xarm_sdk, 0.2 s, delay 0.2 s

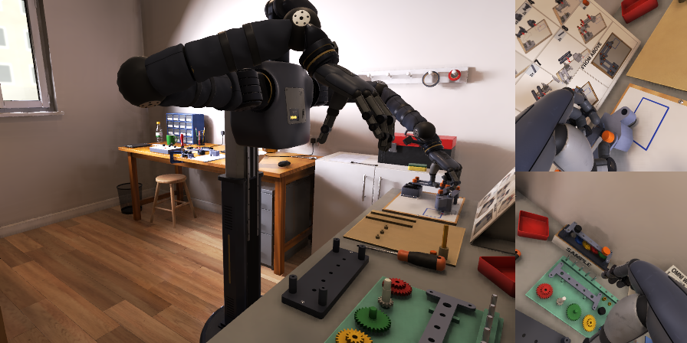R 448 -376 314, 0 0 -100, 100 0 0, 96, tips 15 -12 123, 21 106 124, 4 106 125, -13 107 122, -28 104 102. L 541 288 78, 2 -2 -100, -86 50 -3, 15, tips 17 -26 106, 17 -68 108, 6 -43 74, -10 -40 65, -22 -40 58. Base. Camera 646 -942 388, -57 79 -22, 81 59 0
right.set_servo_cartesian([447.6, -376.4, 314.2, -180.0, 0.0, 90.0])
right.set_gripper_position(850)
right.move_thumb(15.0, -12.0, 123.1)
right.move_index(21.1, 105.7, 124.2)
right.move_middle(4.0, 106.2, 125.3)
right.move_ring(-12.5, 106.7, 121.6)
right.move_little(-28.1, 104.4, 102.2)
left.set_servo_cartesian([540.6, 288.1, 77.7, -178.1, -0.5, -120.1])
left.set_gripper_position(130)
left.move_thumb(17.1, -26.0, 106.1)
left.move_index(17.1, -67.9, 107.9)
left.move_middle(6.3, -43.3, 74.0)
left.move_ring(-9.7, -40.4, 65.4)
left.move_little(-21.7, -39.8, 58.5)
base.move(0.0, 0.0, 0.0)

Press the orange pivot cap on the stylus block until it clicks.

right.set_servo_cartesian([447.6, -376.5, 314.2, -180.0, 0.0, 90.0])
right.move_thumb(14.9, -11.9, 123.1)
left.set_servo_cartesian([556.2, 276.4, 74.2, -178.3, 0.0, -119.6])
left.set_gripper_position(131)
left.move_index(17.2, -68.4, 107.1)
left.move_middle(6.3, -43.4, 74.2)
left.move_ring(-9.7, -40.4, 66.2)
left.move_little(-20.8, -38.8, 59.8)
